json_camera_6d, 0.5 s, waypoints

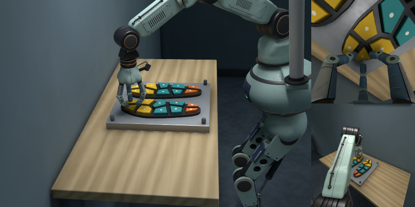R -92 -7 1529, 4 88 47, 21 46 -87, 33, tips 0 -24 146, 21 12 146, -21 12 146. Base. Camera 784, -4 -88 -47
{"arm": {"position": [-0.092, -0.007, 1.529], "rotation": [0.977, -0.133, 0.167, 0.210, 0.456, -0.865], "gripper": 0.033, "thumb": [0.000, -0.024, 0.146], "index": [0.021, 0.012, 0.146], "middle": [-0.021, 0.012, 0.146]}, "base": [0.000, 0.000, 0.000]}

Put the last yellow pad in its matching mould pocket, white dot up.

{"arm": {"position": [-0.035, -0.085, 1.521], "rotation": [0.977, -0.133, 0.167, 0.210, 0.455, -0.865], "gripper": 0.135, "thumb": [0.000, -0.079, 0.147], "index": [0.068, 0.039, 0.147], "middle": [-0.068, 0.040, 0.147]}, "base": [0.000, 0.000, 0.000]}
